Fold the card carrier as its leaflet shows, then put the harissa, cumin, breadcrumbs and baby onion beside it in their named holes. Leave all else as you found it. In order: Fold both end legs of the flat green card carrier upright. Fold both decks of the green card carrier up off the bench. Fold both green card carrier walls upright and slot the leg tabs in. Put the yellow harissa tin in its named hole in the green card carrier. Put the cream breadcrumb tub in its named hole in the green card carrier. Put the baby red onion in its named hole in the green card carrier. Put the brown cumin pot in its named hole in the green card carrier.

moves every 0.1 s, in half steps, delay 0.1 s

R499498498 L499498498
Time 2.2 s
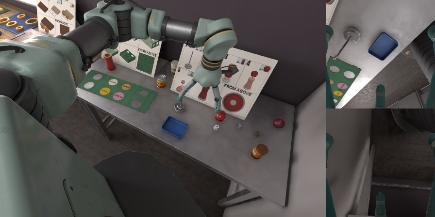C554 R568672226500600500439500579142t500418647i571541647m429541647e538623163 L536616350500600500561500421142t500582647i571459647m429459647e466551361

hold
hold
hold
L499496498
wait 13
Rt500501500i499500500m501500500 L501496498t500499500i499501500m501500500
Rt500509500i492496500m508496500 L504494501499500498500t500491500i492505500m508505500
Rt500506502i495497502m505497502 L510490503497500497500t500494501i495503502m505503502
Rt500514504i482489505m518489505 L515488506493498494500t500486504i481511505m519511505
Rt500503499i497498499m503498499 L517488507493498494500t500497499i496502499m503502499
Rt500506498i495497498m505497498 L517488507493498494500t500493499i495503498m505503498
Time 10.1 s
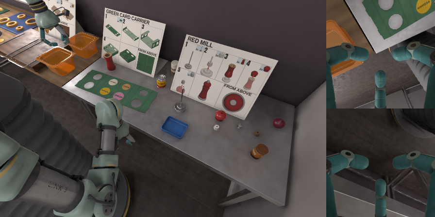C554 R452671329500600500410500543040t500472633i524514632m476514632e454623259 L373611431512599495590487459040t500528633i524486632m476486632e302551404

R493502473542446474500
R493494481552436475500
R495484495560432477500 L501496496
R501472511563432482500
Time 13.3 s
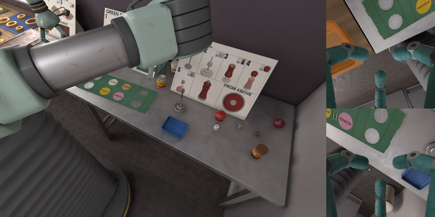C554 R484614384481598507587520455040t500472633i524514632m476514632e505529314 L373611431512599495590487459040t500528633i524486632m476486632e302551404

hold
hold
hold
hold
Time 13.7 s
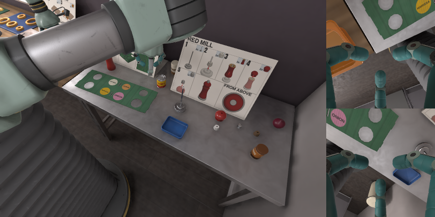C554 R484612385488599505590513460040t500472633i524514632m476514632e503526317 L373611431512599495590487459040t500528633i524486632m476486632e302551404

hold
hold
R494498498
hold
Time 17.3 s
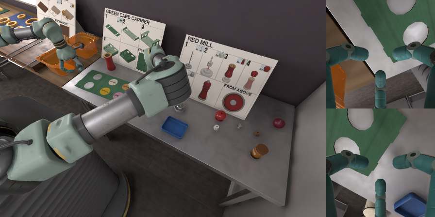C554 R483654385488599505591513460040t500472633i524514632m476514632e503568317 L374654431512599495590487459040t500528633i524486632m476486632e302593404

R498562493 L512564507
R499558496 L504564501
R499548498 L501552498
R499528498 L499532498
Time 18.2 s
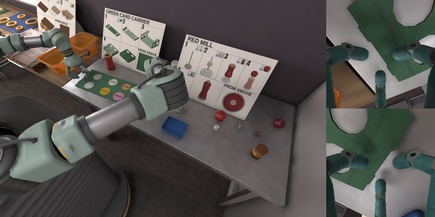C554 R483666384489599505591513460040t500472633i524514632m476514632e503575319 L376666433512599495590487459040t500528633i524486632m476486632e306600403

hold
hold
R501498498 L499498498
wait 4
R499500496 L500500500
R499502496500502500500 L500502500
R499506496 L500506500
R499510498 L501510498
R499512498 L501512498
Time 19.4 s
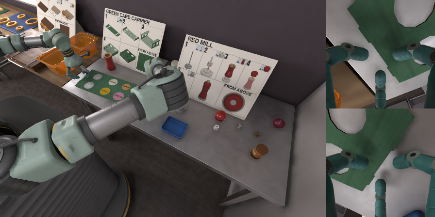C554 R483667384488599505590513459040t500472633i524514632m476514632e503576319 L376667433512599495590487459040t500528633i524486632m476486632e306601403

R499514498 L499514498
R501512498 L499514498
R501512498 L499514498
R498512499 L501512498
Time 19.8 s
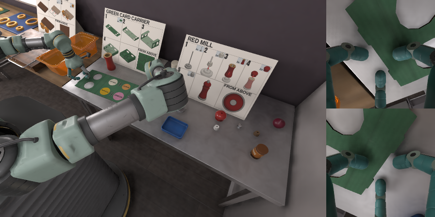C554 R483669384488599505590513459040t500472633i524514632m476514632e502577319 L376669433512599495590487459040t500528633i524486632m476486632e307602403

R499496498 L499496498
hold
hold
Ri500501501m500501501 Li501500501m499500501
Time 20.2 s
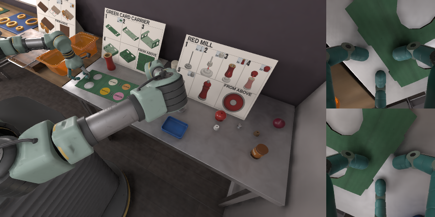C554 R483670384489599505590513459039t500472633i524514632m476514632e502578319 L376670433512599495590487459039t500528633i524486632m476486632e307602403

hold
Rm500501501 Li501500501m499500501
R496498499 L503498497
R491498502501498504500 L507498496499502498500
R486498505503498505500 L512498495
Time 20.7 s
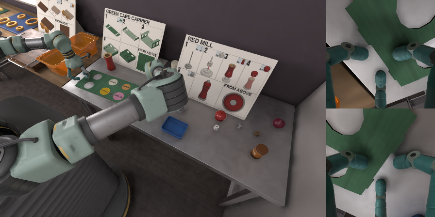C554 R483669384489599505590513459040t500472633i524514633m476514633e502577319 L376669433512599495590487459040t500528633i524486633m476486633e306602403

R484498506m499500500 L515498492
R484496504i500499500 L513496491499500498500
R489490501m499499500 L508490492
R492484500 L503484495
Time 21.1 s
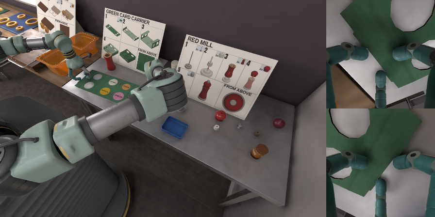C554 R481669385487599506590515460040t500472633i524515633m476515633e502578320 L378669432513599494590486459040t500528633i524486633m476486633e308602403

R494478500i501498500 L503478497
R496478499500494500500 L501478498501506498500i500502499
R499484496500484500500 L499484498500516500500m500502499
R500490494500474500500i501497499m500497500 L497490497500528500500i500503499
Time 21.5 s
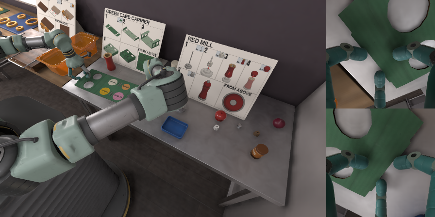C554 R481667385487599506590515460041t500472633i524516633m476515633e502577319 L378667432513599494590485459042t500528633i524484633m476484633e307601403

R502494492500466500500 L495494497500534500500
R502498494506468500500i500496499m501500500 L495496495505532495500i500504499
R502500494519478497500 L497500495514522487500
R499502496530488496500i500495499m500501500 L498502493522512479500i500505499
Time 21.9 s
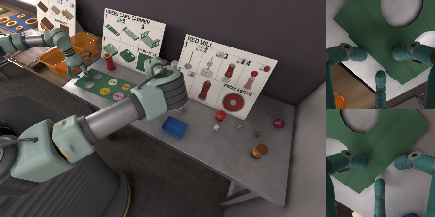C554 R481666384486599504595515474041t500472633i525516633m476513633e502576319 L377666432513599492583485446041t500528633i524484633m475486632e307599404

R497504495538494496500 L500504494528506474500
R495502497534502497500i500494499 L500502494525498476500
R492500500525512500500 L503500497517488482500i500506500
R491498504514522502500 L507498498509478490500
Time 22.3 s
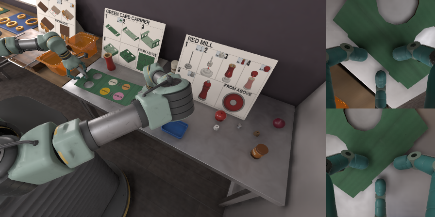C554 R482667384488597520597516481040t500472633i524515632m476514633e507577312 L377667432523597503578483440041t500528633i524484632m475486632e299602401

R492498506507528504500 L509498498502472494500i501506500
R494496507503532503500i501494500 L508498500499468496500
R497496503503534505500 L506496500499466496500i501506499
R498494501503534503500 L504494501499466496500i501506499
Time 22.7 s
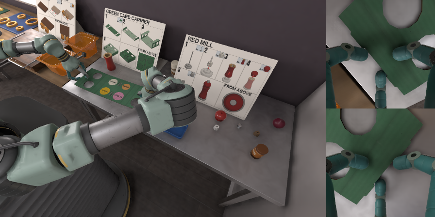C554 R481668385490596527593519469040t500472633i524515632m476514633e508578309 L378667432527596510585481450040t500528633i524485633m475486632e297604399

R500494500503534505500 L502494501499466496500
R502496501496530507500 L499496502492470498500
R502500501484524514500 L499500502479476501500
R501504502475516522500 L499504502468484504500i500501500
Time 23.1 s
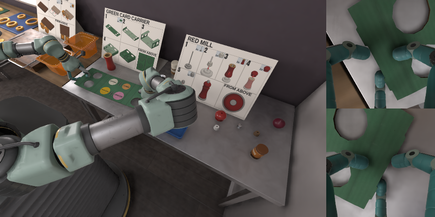C554 R482667386493595530586521453040t500472633i525511632m476515633e508579309 L378667433527595514592479467040t500528633i525489632m476485632e297606399

R501506502470510527500i499501500 L501504502460490504500i500498500
R497504503475498524500i499504500 L502504499464502503500i499496500
R491502502485482517500m500498499 L505500495478518498500m500502500
R485498502497470510500i500503500 L509498490490530497500i500497501
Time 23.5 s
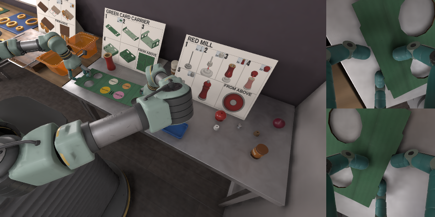C554 R482668386482597517579524444039t500472632i524511632m475515633e506581313 L378668433524597498594476477040t500528632i525489632m476485633e301605401

R479496501501466504500 L512498485499534498500
R482498499498472493500t500499501 L514498487504528507500m501503500
R484500500489482478500m501498499 L513498489511518522500m501503499
R487500503483490464500 L512498495515508535500t500501501
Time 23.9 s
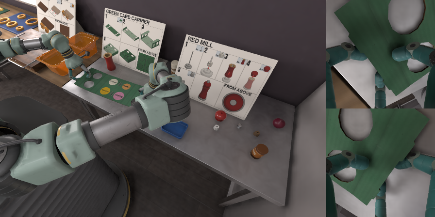C554 R479668386476596512586527457040t500473632i524514632m475515633e505582315 L379668431524597490589474463041t500527632i524486633m475485633e304604402

R489500503479496455500e442454584 L510500494519504544500m501503499
R488496505478498451500t500498502e432452590 L512498493522500549500t500502502i500502499m501503499
R486494505479500449500t500497503i500498500m501497499 L513496491524500550500
R484492506479500449500 L515492490524500550500t500503504
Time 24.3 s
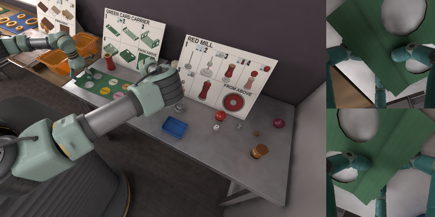C554 R479669386495600502591505459040t500474631i524516633m475515633e499576325 L380669431504600498591495458040t500526631i525484633m475485633e313600405

R482490506479500449500t500496504i500497500m502496499e417484585 L517490490524500550500t500504504
R479490509482500458500e427500571 L520490489520500543500i499503499
R475492510487500470500t500495503i500496499 L524492488t500505503m501504498
R470494513m502496499 L529494485i499504499
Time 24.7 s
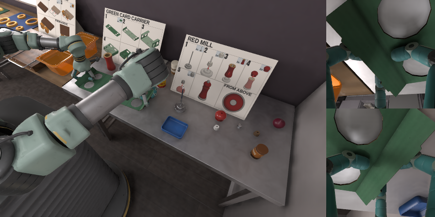C554 R478668387520597491589478461040t500474632i525515633m475515633e488571337 L381668430479597509589522459040t500526632i525485633m476485633e327594407

R465498515m502496498 L534498482t500505502
R463500515501500498500 L536500483t500505501
R465502515i499496499 L533502484500500500500i499504499
R472504513503500505500m501496499 L529504485499500496500
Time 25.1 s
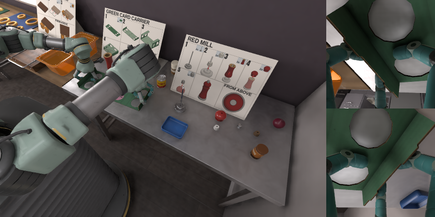C554 R474667388526596488587471461041t500471634i524515633m476514632e483572341 L385667428474596512587529460041t500529634i524485633m476486632e334593407

R477504510506500510500 L524504488496500491500t500502501
R479506509508500517500t500498500m501494498 L520506487492500483500t500502500
R482508506512500526500i500495499 L518508488488500474500t500501500i499505498m501505499e468534496
R484508504513500528500 L515508492487500472500e464540495
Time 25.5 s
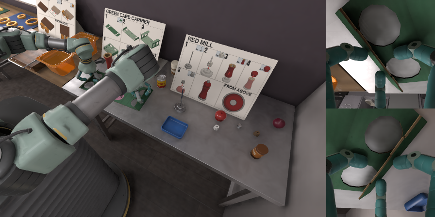C554 R470667390522597490589476460041t500471634i524514633m476514632e483573341 L389667427478597510588524460042t500530634i524485633m476486632e335594407

Rt500499500m500498500 L510506494m500503500e472532495
Lt500499500e486516496
Rt500501500m500501501 Li501501501
Rt500502499m499501501 Lt500498499i501500501m499501500
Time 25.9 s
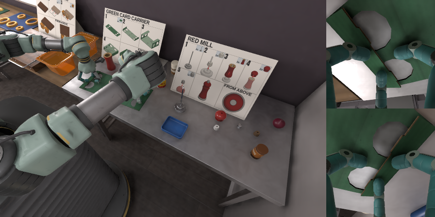C554 R468668391511599495591489459039t500470633i524512632m477510631e487575337 L391668426489599504590512459039t500530633i523489631m477488631e330598406

Ri500499501m499502502 Lm499500501
Rm499502502 L499500498i501499501m499499501
R503500495498500493500i501500501m499503502 L496498499505500505500i501499502
R510496492493500481500i501501501 L489496503510500517500i502498502m499498502
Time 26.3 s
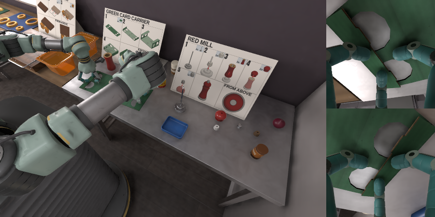C554 R468668391510599496591489460038t500471633i524512632m477511632e487575337 L391668426490599504590511458038t500528632i523489631m477488631e330598406

R518494488488500474500m499503501 L480494507514500526500m498498502
R524492488487502472500i501502501m498502501 L475492510513498528500i502498502
R531490486493502486500t500497500i504504501m495504501 L468488512507498514500t500503500i504496501m495496501
R533486484504502507500m497502500 L465486513496498491500i505496501
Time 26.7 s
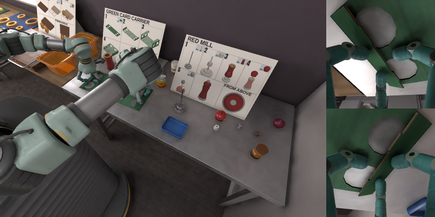C554 R470668390520598491589478461040t500472632i524512632m476514633e484573340 L389668427480597510588522459040t500528632i524487633m476487633e333595407

R534478482513500528500t500495503i509506506m494503504 L465478513487500470500t500505503i509494505m491494505
R529464483520500543500t500494505 L470464513480500457500t500506505i506497505m495497504
R522460487518500540500i504502503 L478460506482500460500i502499503m498499503
R513468491514500526500t500498502i500500501 L486468505
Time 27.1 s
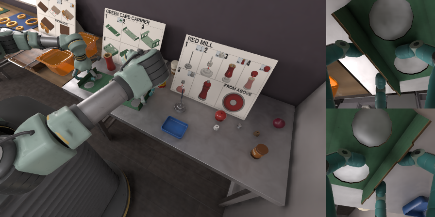C554 R475665388512599494590487459054t500466635i531518637m470517636e491572334 L384665429488599505590513459056t500533635i532481637m468482637e324595407

Ri499499499
R501494498
L500498500501500498500
hold
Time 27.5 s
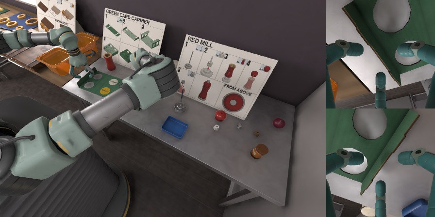C554 R476662387500600500591500459056t500464637i531518637m469518637e497572327 L383662430500600500591500459056t500536637i531482637m469482637e317595406

hold
hold
hold
hold
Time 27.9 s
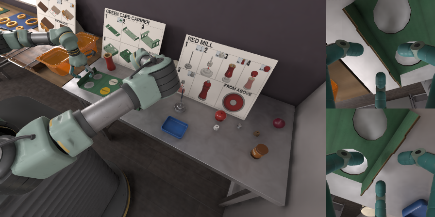C554 R476662387500600500591500459056t500464637i531518637m469518637e497572327 L383662430500600500591500459056t500536637i531482637m469482637e317595406

Lt500506504i505497504m495497504
Lt500521510i517490510m482490510
Lt500535510i531482510m469482510
Lt500537504i530483505m470483505
Lt500524500i522487500m478487500
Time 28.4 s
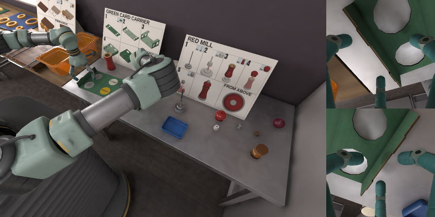C554 R476662388500600500591500459056t500464637i531518637m469518637e497572327 L383662430500600500591500459110t500564648i554469648m446469648e317595406

Lt500512498i512493498m488493498
Lt500505499
Lt500502500
hold
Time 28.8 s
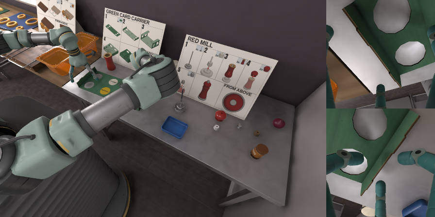C554 R476662388500600500591500459056t500464637i531518637m469518637e497572327 L383662430500600500591500459142t500582646i571459647m429459647e317595406

Rt500499500
Rt500493504i505503504m495503504
Rt500479510i518510510m482510510
Rt500465510i531518510m469518510
Rt500464505i530517506m470517506
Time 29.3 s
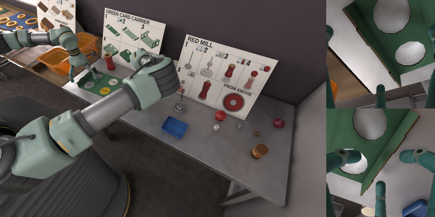C554 R476662388500600500591500459071t500456642i537521642m463521642e497572327 L383662430500600500591500459142t500583647i571459647m429459647e317595406

Ri521512501m478513500
Rt500488498i512507498m488507498
Rt500495499
Rt500498499
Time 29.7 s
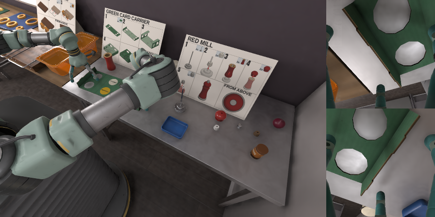C554 R476662388500600500591500459142t500420647i569539647m431540647e497572327 L383662430500600500591500459142t500583647i571459647m429459647e317595406

Ri501501500
Rt500506500i496498500m503498500 L499498498t500495500i496502500m504502500
R500504500t500513500i489494500m510494500 L498504499t500487500i489506500m510506500
R502510501t500512500m510494500 L499510502m510506500
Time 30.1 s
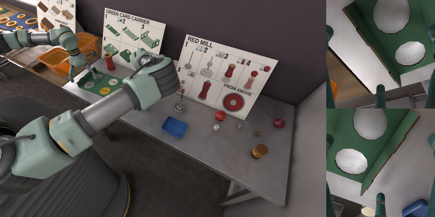C554 R476662388500600500591500459142t500419646i570541647m430540647e497572327 L383662430500600500591500459142t500581647i570459647m430460647e317595406

R499510502499500502500t500510500i490495500m509495500 L499510502t500491499i491505499m509505499
R500506500t500506500i490494500m509495499 L500506500t500494500i491505500m509505500
Rt500504500i490494500m509495500 Lt500495500i490506500m510506500
Rt500504500i490494500m509495500 L499498498500500500500t500495500i490506500m510506500
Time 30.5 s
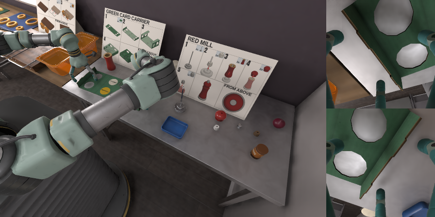C554 R476663388500600500591500459116t500434647i557533647m442533647e497573327 L383663430500600500591500459117t500567647i557467647m443467647e317596406

Rt500506500i490494500m510494500 Lt500494500i490506500m510506500
Rt500508500i490494500m510494500 Lt500492500i490506500m510506500
Rt500508500i490494500m510494500 Lt500492500i490506500m510506500
Rt500508500i490494500m510494500 Lt500491500i490506500m510506500
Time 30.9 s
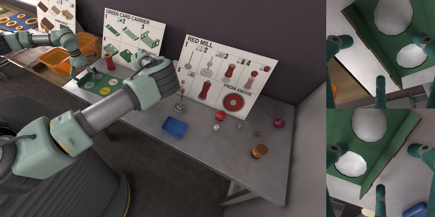C554 R476663388499600500591500459093t500441647i544526647m454526647e497574327 L383664430500600500591500459093t500560647i545474647m455474647e317596406

Rt500508500i490494500m510494500 Lt500491500i490506500m510506500
Rt500508500i489494500m511494500 Lt500491500i490506500m511506500
Rt500511500i489494500m511494500 Lt500490500i489506500m511506500
Rt500512500i489494500m511494500 Lt500488500i489506500m511506500
